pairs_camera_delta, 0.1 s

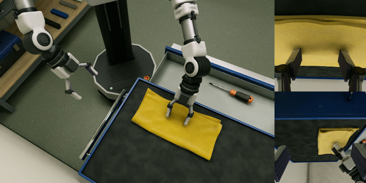R -177 -19 763, 54 60 59, 43 -80 41, 96. L 156 100 826, -21 83 51, 88 39 -27, 61. Camera 1766, -5 -48 -88

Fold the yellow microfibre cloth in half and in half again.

R: position x=+0 y=+0 z=+0 | L: position x=+0 y=+3 z=+5
